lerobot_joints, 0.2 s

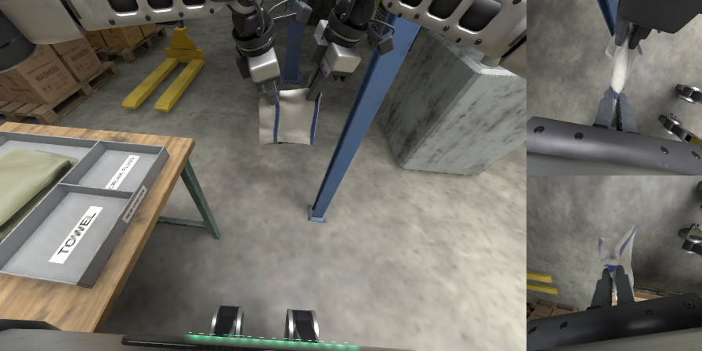R joints 95 27 -83 77 -86 83 126, 554 -84 223, 16 24 -96, -95 -21 -22, 8. L joints 103 19 -96 83 -85 70 -15, 533 2 224, 27 -25 -93, -95 -21 -22, 8. Torso joints 395. Base. Head 3 52. Camera 115 3 462, 62 3 -78, 5 -100 0
{"right_j1.pos": 94.8, "right_j2.pos": 26.9, "right_j3.pos": -83.3, "right_j4.pos": 76.6, "right_j5.pos": -86.2, "right_j6.pos": 82.8, "right_j7.pos": 126.4, "right_grip.pos": 8, "left_j1.pos": 103.4, "left_j2.pos": 19.4, "left_j3.pos": -96.0, "left_j4.pos": 83.3, "left_j5.pos": -85.2, "left_j6.pos": 70.0, "left_j7.pos": -14.8, "left_grip.pos": 7, "t1.pos": 395.4, "forward.pos": 0.0, "left.pos": 0.0, "turn_left.pos": 0.0, "pan.pos": 2.9, "tilt.pos": 51.5}

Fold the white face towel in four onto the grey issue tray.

{"right_j1.pos": 94.8, "right_j2.pos": 26.6, "right_j3.pos": -83.4, "right_j4.pos": 76.2, "right_j5.pos": -86.2, "right_j6.pos": 82.8, "right_j7.pos": 126.1, "right_grip.pos": 5, "left_j1.pos": 103.4, "left_j2.pos": 19.5, "left_j3.pos": -96.0, "left_j4.pos": 83.3, "left_j5.pos": -85.2, "left_j6.pos": 70.1, "left_j7.pos": -14.6, "left_grip.pos": 4, "t1.pos": 395.4, "forward.pos": 6.7, "left.pos": 1.0, "turn_left.pos": 5.5, "pan.pos": 2.7, "tilt.pos": 51.5}
